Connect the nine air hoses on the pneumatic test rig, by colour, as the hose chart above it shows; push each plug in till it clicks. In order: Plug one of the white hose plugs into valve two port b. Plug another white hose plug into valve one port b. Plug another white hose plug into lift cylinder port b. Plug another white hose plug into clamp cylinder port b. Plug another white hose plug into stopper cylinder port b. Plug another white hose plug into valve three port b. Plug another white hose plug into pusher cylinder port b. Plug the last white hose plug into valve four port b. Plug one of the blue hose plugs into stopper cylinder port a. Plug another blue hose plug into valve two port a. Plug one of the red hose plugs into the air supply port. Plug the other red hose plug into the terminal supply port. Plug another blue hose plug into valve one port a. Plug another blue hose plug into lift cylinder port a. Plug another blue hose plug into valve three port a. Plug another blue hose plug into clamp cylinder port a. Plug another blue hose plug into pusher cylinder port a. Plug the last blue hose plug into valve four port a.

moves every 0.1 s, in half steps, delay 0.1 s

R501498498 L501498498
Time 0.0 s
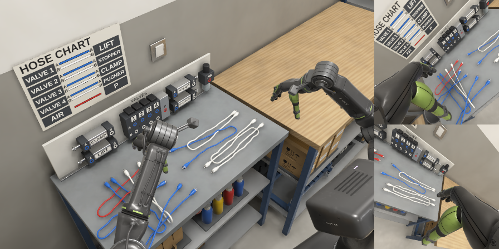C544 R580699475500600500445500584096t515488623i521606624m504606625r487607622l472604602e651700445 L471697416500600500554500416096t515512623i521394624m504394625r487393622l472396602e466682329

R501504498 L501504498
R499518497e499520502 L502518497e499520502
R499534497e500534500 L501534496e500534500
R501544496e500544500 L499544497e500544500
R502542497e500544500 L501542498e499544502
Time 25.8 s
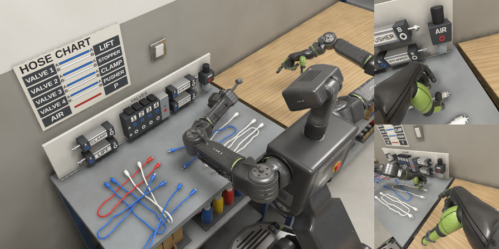C544 R609735571465574443415500552072t515488623i515605624m506544574r490540566l479539559e694709529 L531774563528590534577500436014t517473607i517432608m506457574r490460566l478460559e500731462

L489498470500504500500
L489504473
L492508483498502499500
hold
hold
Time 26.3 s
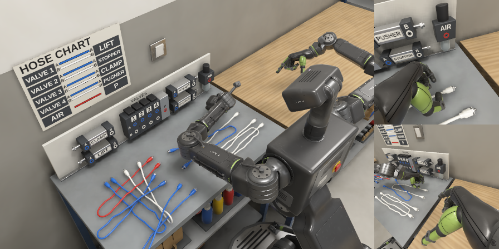C544 R609735571465574443415500552072t515488623i515605624m506544574r490540566l479539559e694709529 L529775558529590533576500435014t517473607i517432608m506457574r490460566l478460559e496731459

L499498497
hold
hold
hold
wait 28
L505506503
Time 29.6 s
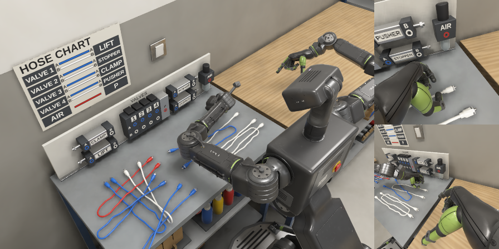C544 R609735571465574443415500552072t515488623i515605624m506544574r490540566l479539559e694709529 L528775558529590533576500435014t517473607i517432608m506457574r490460566l478460559e496731458

L511516512
L518530520502498501500
L522538525
L518538520
L509530508
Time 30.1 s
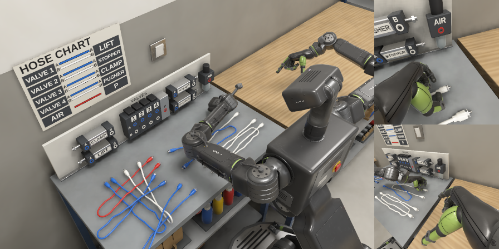C544 R609735571465574443415500552072t515488623i515605624m506544574r490540566l479539559e694709529 L532783564528590533576500435014t517473607i517432608m506457574r490460566l478460559e502736463

L503520499500498500500
L499510497
L499504497
hold
Lm500499501
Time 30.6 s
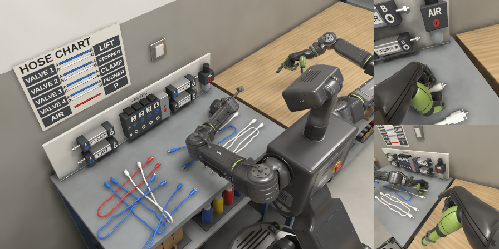C544 R609735571465574443415500552072t515488623i515605624m506544574r490540566l479539559e694709529 L533786564528590534577500436014t518473606i517433608m506457574r490460566l478460559e503738464

Lt499495500i500505500
hold
hold
L499502497i501505500
Lt500503500i501505500
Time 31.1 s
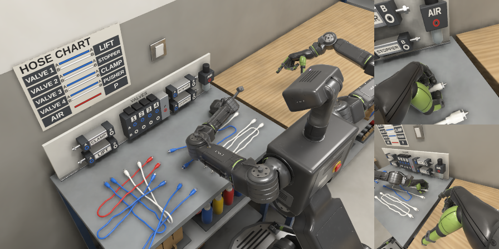C544 R609735571465574443415500552072t515488623i515605624m506544574r490540566l479539559e694709529 L533786565528590534577500436008t518470606i518437608m506456575r490460566l478460559e503738464

Li501505500
Li500505500
Li500505500
hold
L502494497t499498500i500502499
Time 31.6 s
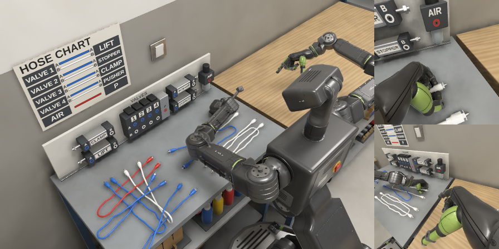C544 R609735571465574443415500552072t515488623i515605624m506544574r490540566l479539559e694709529 L533787565528590534577500436007t518472606i519444608m506456575r490460566l478460559e503738464

L502484497t500490497i501507496m500500497r500500498l501500498
L502468497t501484494i503512492r500500497e496480502
L499458497t501490496i502509495m500500497l501500497e495472504
L499464497t500496497i501507496m500500497r500500497
L499476497m500500497r500500497l501500498
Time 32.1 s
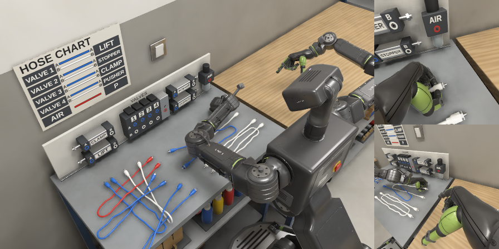C544 R609735571465574443415500552072t515488623i515605624m506544574r490540566l479539559e694709529 L533780565528590534577500436003t518468606i519444608m506456571r490460563l479460557e502733464

L499486497m500500497l500500498
Li502508495m500500497r500500497l500500498
hold
Lt500497498m500500497r500499497l500499498
hold
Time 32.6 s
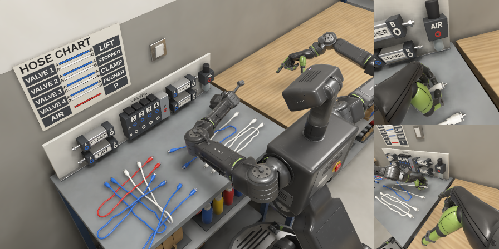C544 R609735571465574443415500552072t515488623i515605624m506544574r490540566l479539559e694709529 L533778565528590534577500436003t518468606i519443608m506456567r490460560l479460554e502733464

Lm500500497r500499498l500499498
hold
L499500497m500499498r499499498l500499498
hold
hold
Lr500498499
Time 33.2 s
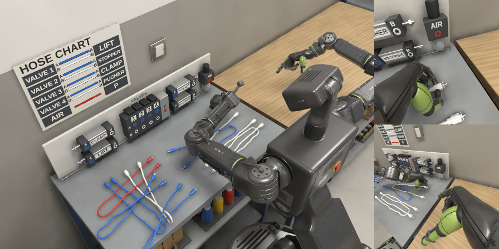C544 R609735571465574443415500552072t515488623i515605624m506544574r490540566l479539559e694709529 L533779565528590534577500436003t518467606i519443608m506455563r490457555l478458551e502733464

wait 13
L493492493501496498500
L481484485499490497500
L457472471496480495500
L437462457496470492500
L421456446496460488500t501496497i501509495e461478466
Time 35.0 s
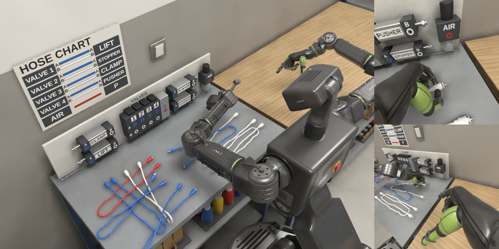C544 R609735571465574443415500552072t515488623i515605624m506544574r490540566l479539559e694709529 L525773559526589536585496448003t518467606i519443608m506455563r490457555l478458551e497731460

L411454439496454485500t501494496i501511494e458474462
L408458437495452487500t501492495i502512493e464482463
L406464438495452487500t501491494i503514491e467486460
L403472436499450484500t501489493i504515490e468488459
L403482436499450484500t501488493i504516489e470496455
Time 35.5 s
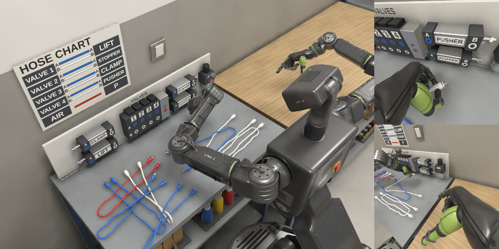C544 R609735571465574443415500552072t515488623i515605624m506544574r490540566l479539559e694709529 L499763543520587545598482491003t519467606i518443608m506455563r490457555l478458551e486727448

L403488433500450486500t500492495i503513492m500500499e473502455
L403494433501450484500t499494496i502511493e474500453
L404504434503450485500t499498498i501508496
L403512436505450486500i502508496
L405520437505450486500
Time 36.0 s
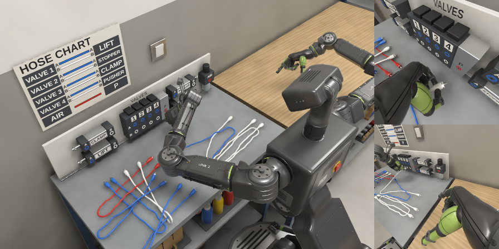C544 R609735571465574443415500552072t515488623i515605624m506544574r490540566l479539559e694709529 L473763525509584554588468535003t519467606i518443608m506455562r490457555l478458551e480728434

L405524437506450487500e486512457
L416528450507458490500e490506469
L426528466506468492500e496508485
L443526488503480495500
L459522503501488498500i501509495
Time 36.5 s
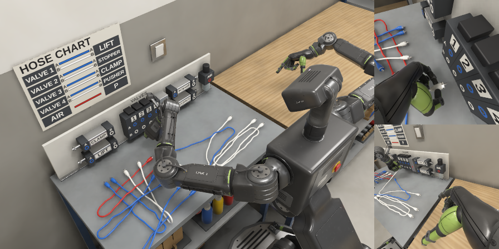C544 R609735571465574443415500552072t515488623i515605624m506544574r490540566l479539559e694709529 L450771515497581559567458561003t518467606i520443608m506455562r490457555l478458551e478731427

L479512510t500496497i501510494
L490506508t500494496i501512493
Lt500495496i501511493
Lt500498497i501508495
Lt500498498
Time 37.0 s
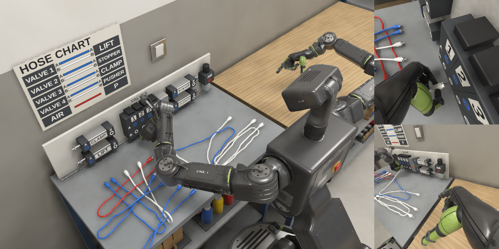C544 R609735571465574443415500552072t515488623i515605624m506544574r490540566l479539559e694709529 L447773517496581559566458562003t519467606i518443608m506455562r490457555l478458551e479732430

hold
hold
hold
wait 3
L499498497501500498500
L498498499499502497500
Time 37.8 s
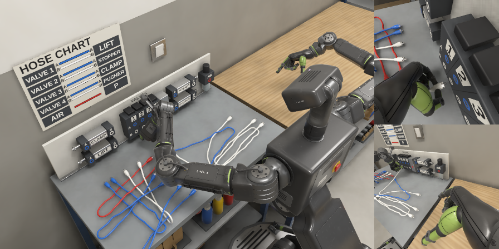C544 R609735571465574443415500552072t515488623i515605624m506544574r490540566l479539559e694709529 L447773517496581559566458562003t519467606i518443608m506455562r490457555l478458551e479732430

L496500499496504495500
L494498501493504493500
L493498500491506492500
L494498501493504493500
L493500503496502495500
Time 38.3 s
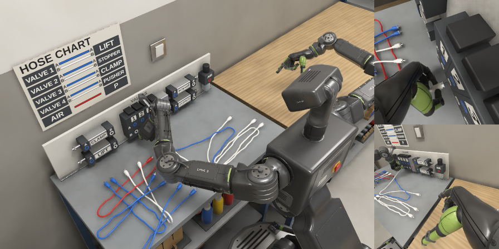C544 R609735571465574443415500552072t515488623i515605624m506544574r490540566l479539559e694709529 L446774517503584555566457562003t519467606i518443608m506455562r490457555l478458551e480730433

L493498503
L497494501
L500492500
L498492499
L498492499
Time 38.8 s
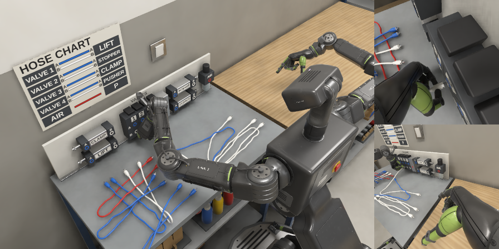C544 R609735571465574443415500552072t515488623i515605624m506544574r490540566l479539559e694709529 L445773518505584554565457562003t519467606i518443608m506455562r490457555l478458551e480730435

L497492501t499496497i502510495
L497492501t499494496i502512493
L497492501t500492495i503513492
Lt501491494i502515490
L499494502t501489493i500517488
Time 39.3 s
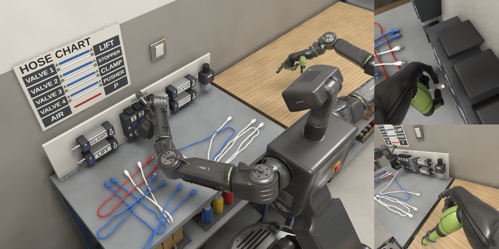C544 R609735571465574443415500552072t515488623i515605624m506544574r490540566l479539559e694709529 L445772518505584554565457562003t518467606i520443608m506455562r490457555l478458551e480729435

L498498499t501490494i503516490
Lt501489494
Lt501488493i503517489
hold
Li503517489
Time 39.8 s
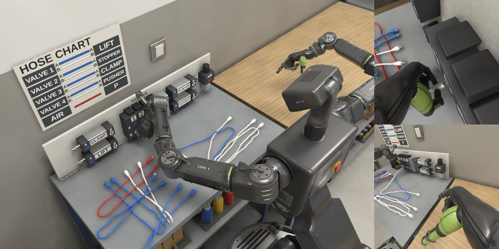C544 R609735571465574443415500552072t515488623i515605624m506544574r490540566l479539559e694709529 L445772518505584554565457562003t518466606i519443608m506455562r490457555l478458551e480729436

L498498499
hold
hold
hold
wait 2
L498498503
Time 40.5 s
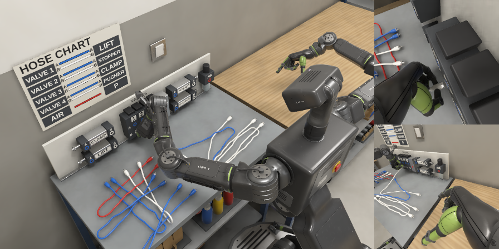C544 R609735571465574443415500552072t515488623i515605624m506544574r490540566l479539559e694709529 L445772518505584554565457562003t518466606i519443608m506455562r490457555l478458551e480729436

L495498507
L494496508
L492494512
L490494515
L489494516
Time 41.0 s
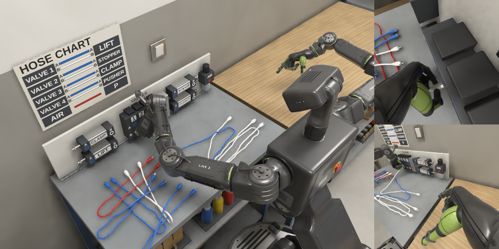C544 R609735571465574443414500552072t515488623i515605624m506544574r490540566l479539559e694709529 L443772520505584553565457562002t517466606i519443608m506455562r490457555l478458551e482728438

L491498513
L492500512
hold
hold
hold
hold
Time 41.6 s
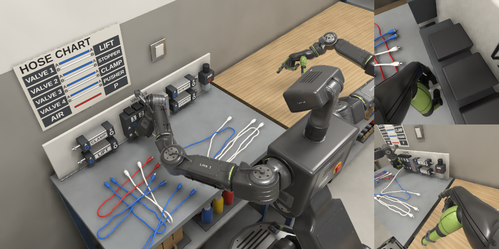C544 R610735571465574443415499552072t515488623i515605624m506544574r490540566l479539559e694709529 L443772520504584554565457563002t516466605i519443608m506455562r490457555l478458551e482728439

hold
L495500511
hold
L495500507503500502500
L500500500507498507500
L502500497509496508500
L503500495509496508500
L503500495507498505500
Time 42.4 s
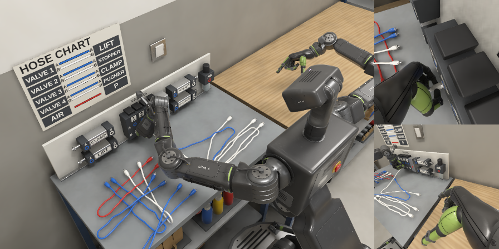C544 R609735571465574443415500552072t515488623i515605624m506544574r490540566l479539559e694709529 L443772520498582558566457562002t517466605i519443608m506455562r490457555l478458551e480731435

hold
Lt500491494i502514491
Lt500495497i501510495
Lt500498498i501508496
L499498497t500496497i501510495
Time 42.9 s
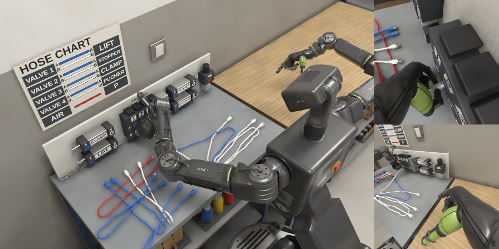C544 R609735571465574443415500552072t515488623i515605624m506544574r490540566l479539559e694709529 L443772520497581559566457562003t518466606i519443608m506455562r490457555l478458551e480731434

Lt500494495i503512493
Lt499497497i501509495
hold
L498494499t498495497i496511493
Lt500497497i501510494
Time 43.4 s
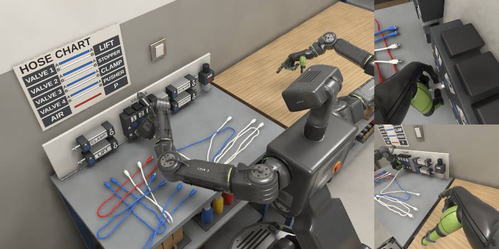C544 R609735571465574443415500552072t515488623i515605624m506544574r490540566l479539559e694709529 L443772520497581559566457562003t517466605i518442608m506455562r490457555l478458551e480731434

hold
Lt500498498i502509495
hold
Lt499497498
Lt499498498
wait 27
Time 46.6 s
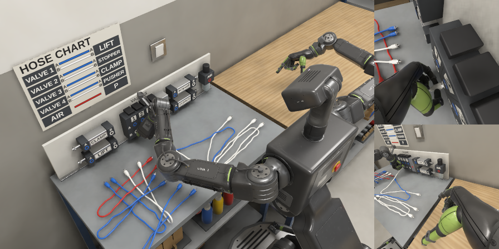C544 R609735571465574443415500552072t515488623i515605624m506544574r490540566l479539559e694709529 L443772520497581559566457562003t517467606i519442608m506455562r490457555l478458551e480731434

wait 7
Lt498498498i501509494
hold
Lt498497498i501510494
Lt499495497i502511493
Lt499493496i502513492
L501498496502500501500t500491495i502514491
L501496498t500490494i500516489
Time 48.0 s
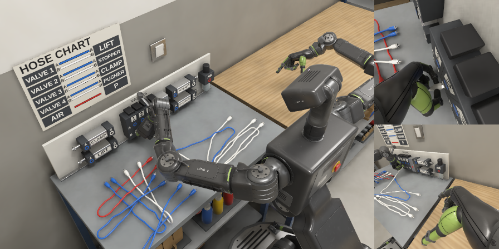C544 R609735571465574443415500552072t515488623i515605624m506544574r490540566l479539559e694709529 L443772520497580559566457562003t517466606i520442608m506455562r490457555l478458551e480731434

Lt501488493i502517488
hold
hold
hold
hold
hold
hold
hold
hold
hold
hold
hold
hold
hold
hold
hold
hold
hold
hold
hold
hold
hold
hold
hold
hold
hold
hold
hold
hold
hold
hold
hold
Lt500488493
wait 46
Lt499488492i503517489
hold
hold
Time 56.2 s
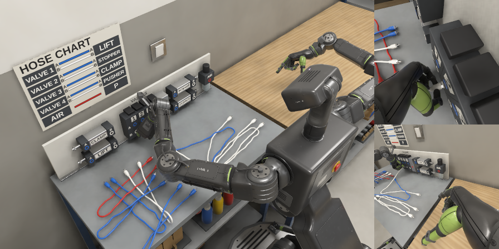C544 R609735571465574443415500552072t515488623i515605624m506544574r490540566l479539559e694709529 L443772520497580560566457562002t516466606i519443608m506455562r490457555l478458551e480731434

hold
hold
hold
hold
hold
hold
hold
hold
hold
hold
hold
hold
hold
hold
hold
hold
hold
hold
hold
hold
hold
hold
hold
hold
hold
hold
hold
hold
hold
hold
hold
Lt501489492
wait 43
Lt501490496i502513492
Lt500497498i500505498
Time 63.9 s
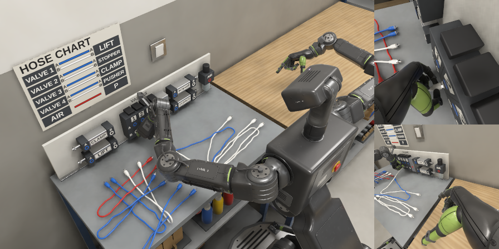C544 R609735571465574443415500552072t515488623i515605624m506544574r490540566l479539559e694709529 L443772520497580559566457562002t516466605i519442608m506455562r490457555l478458551e480731434

Lt500501500i500499500
Lt500503500i500497500
Lt500505499i501496499
Lt500507499i500491499m500501505r500502504l500501504
Lt500506500i499492499m500502507l500501503
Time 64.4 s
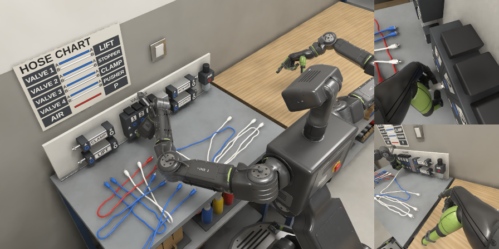C544 R609735571465574443415500552072t515488623i515605624m506544574r490540566l479539559e694709529 L444772520497580560566457562008t516470605i519438608m506455562r490457556l478458551e480731433

Lt501503501i499495500m500501508r500502507l501502506
Li499499500m500500507l500501503
L498498499m500500505r500500503l500500503
Lr500500502l500500502
L503492495r500500502
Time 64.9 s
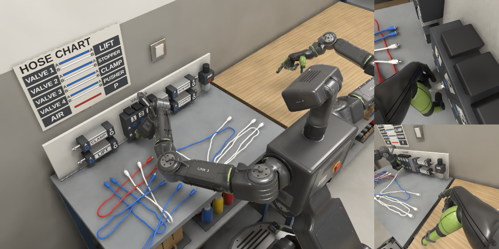C544 R609735571465574443415500552072t515488623i515605624m506544574r490540566l479539559e694709529 L443772520497580560566457562015t517474606i518432607m506457573r490459563l478460557e480731434

L506486487m500500501r500500502
L510470475r500500502l501500501
L512456465499500502500e485478468
L511442452495504504500r500501501
L506438438492508509500l500501501
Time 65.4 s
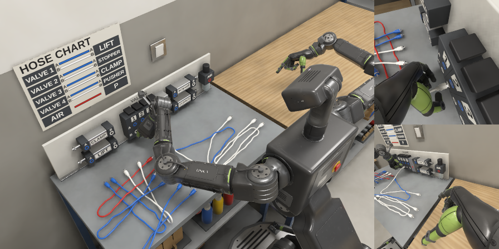C544 R609735571465574443415500552072t515488623i515605624m506544574r490540566l479539559e694709529 L446765514496581559567458562015t517474606i518432607m506457574r490459566l479460559e477727427

L498448421488512514500
L493466408485516519500
L490490398481518521500
L489510396481520524500
L492536402483518522500
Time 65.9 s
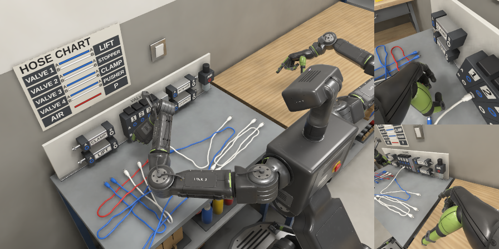C544 R609735571465574443415500552072t515488623i515605624m506544574r490540566l479539559e694709529 L444756491489587548580479556015t517474606i518432607m506457574r490460566l479461560e473724404

L492556412484516520500e507510412
L494566431489514516500e510510429
L497566447492510512500e510512446
L498550467495506507500
L498530482498502503500
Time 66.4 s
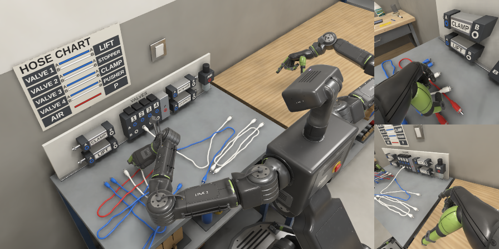C544 R609735571465574443415500552072t515488623i515605624m506544574r490540566l479539559e694709529 L443772471481590540588498547015t517474606i518432607m506457574r490460566l479461560e476728387

L498514492499500502500
hold
L500498500500500500500
L501498498
hold
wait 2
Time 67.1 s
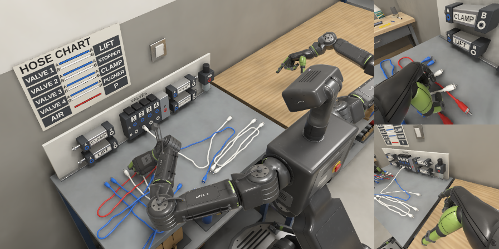C544 R609735571465574443415500552072t515488623i515605624m506544574r490540566l479539559e694709529 L443775470480590539589499546015t517474606i518432607m506457574r490460566l479461560e476728387

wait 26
L493498500498500503500t499508501i498492500
L486498500497500508500t498514508i498482512
L476500500495502511500t499520516i498472518
L468500500493504514500t498528515i499470513
L464498500493502517500t499524509
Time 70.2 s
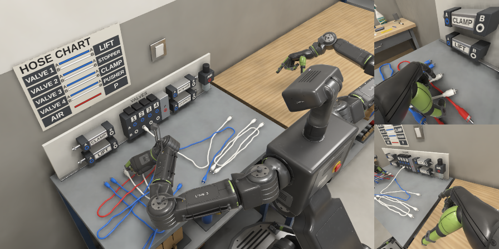C544 R609735571465574443415500552072t515488623i515605624m506544574r490540566l479539559e694709529 L437775470474590536589508545051t516495621i515402625m506457574r490460566l479461560e476729388

L464498502492502519500t500516502
L470506501493502514500
L480514501496502509500t500502499
L493516500498500506500
L504514501
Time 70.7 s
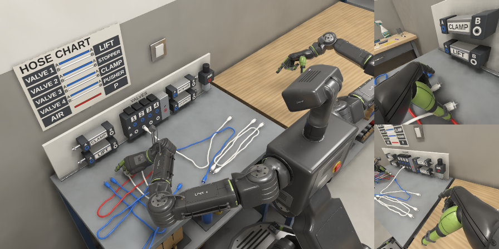C544 R609735571465574443415500552072t515488623i515605624m506544574r490540566l479539559e694709529 L430778471464588531588520543071t515511623i515394624m506457574r490460566l479461560e476731391

L522510507t500501500
L538506516t500491502i500510502
L544506521t499486499i500518498e497504522
L541508521501500496500i500516497
L524510514504500491500t499494493i500513489
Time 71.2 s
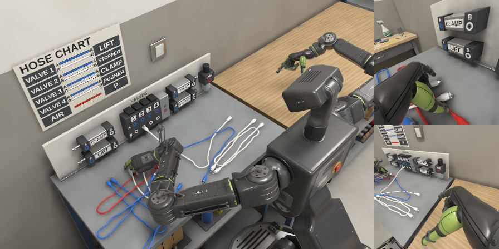C544 R609735571465574443415500552072t515488623i515605624m506544574r490540566l479539559e694709529 L439779474465588532588519543044t516493624i515411623m506457574r490460566l479461560e475732395

L506510509506502487500t500494487i501512485
L495510504507502486500t500493484i501511487
L492508502506500485500t501490488i502510493
L492508502506498485500t501488493i502509498
L492510502507500486500t501490498i501505500
